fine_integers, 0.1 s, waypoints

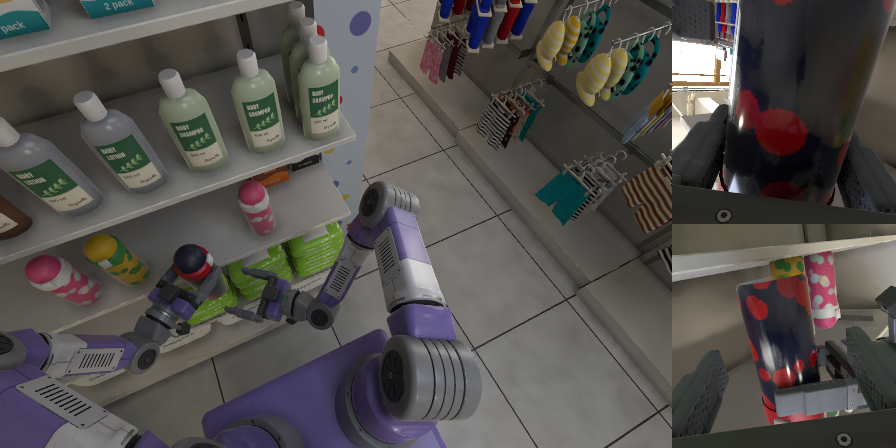R 400 69 76, 64 76 -9, -77 64 0, 94. L 469 126 143, 65 -75 -9, 75 66 0, 78. Camera 30 -28 915, 46 -21 -86, -42 -91 0
39988,6884,7584,-7234,15398,6572,9400,46949,12576,14329,7005,15513,-6468,7841

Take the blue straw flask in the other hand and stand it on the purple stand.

40028,6854,7567,-7229,15402,6571,9400,46228,12763,14275,7066,15468,-6527,6842
